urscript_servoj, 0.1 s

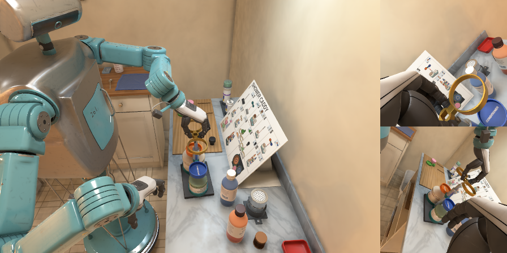R joints 1 57 29 119 95 -98 -37, 334 -380 252, 0 0 -100, 50 86 0, 85, tips 15 -3 124, 22 97 125, 4 97 125. L joints 88 -7 -81 81 46 -92 78, 481 -124 263, 0 0 -100, -99 10 0, 18, tips 15 -30 124, 21 -62 125, 4 -63 125. Torso joints 397. Base. Camera 448 -692 787, 2 76 -65, 100 -5 -3
servoj([0.0142, 0.9963, 0.5098, 2.0715, 1.6620, -1.7020, -0.6538]) # right
rq_move(29) # right
set_thumb([0.015, -0.003, 0.124]) # right
set_index([0.022, 0.097, 0.125]) # right
set_middle([0.004, 0.097, 0.125]) # right
servoj([1.5279, -0.1252, -1.4112, 1.4205, 0.7994, -1.6116, 1.3604]) # left
rq_move(207) # left
set_thumb([0.015, -0.030, 0.124]) # left
set_index([0.021, -0.062, 0.125]) # left
set_middle([0.004, -0.063, 0.125]) # left
set_torso([0.397])
set_base([0.000, 0.000, 0.0000])

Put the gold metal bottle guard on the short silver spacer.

rq_move(28) # right
set_index([0.021, 0.097, 0.125]) # right
servoj([1.5233, -0.1248, -1.4130, 1.4210, 0.7951, -1.6089, 1.3606]) # left
rq_move(247) # left
set_thumb([0.016, -0.040, 0.121]) # left
set_index([0.020, -0.056, 0.123]) # left
set_middle([0.004, -0.060, 0.124]) # left
set_base([0.000, 0.000, 0.0002])
